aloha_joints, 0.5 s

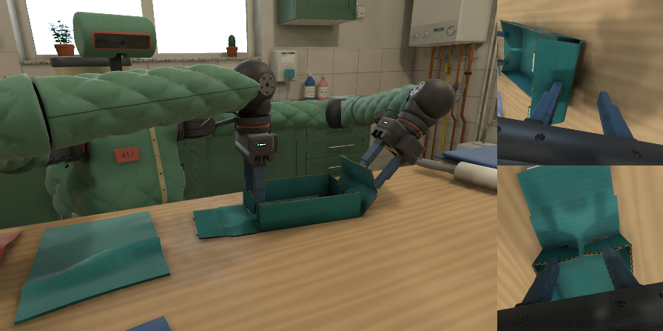R joints 103 30 -87 115 -77 94 -155, 630 10 61, 0 -1 -100, -87 49 0, 60. L joints 90 53 -79 94 -51 93 -164, 760 246 60, -34 -54 -77, 38 67 -64, 50. Torso joints 458. Base. Camera 1061 -416 295, -69 66 -29, 70 72 -3
[1.564, 0.917, -1.373, 1.633, -0.887, 1.620, -2.868, 0.45, 1.790, 0.530, -1.526, 2.005, -1.340, 1.637, -2.714, 0.55, 0.458, 0.000, 0.000, 0.000]

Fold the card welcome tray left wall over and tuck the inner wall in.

[1.613, 0.805, -1.438, 1.635, -0.824, 1.811, -2.777, 0.42, 1.783, 0.530, -1.527, 2.007, -1.348, 1.630, -2.710, 0.55, 0.456, 0.000, 0.000, 0.001]
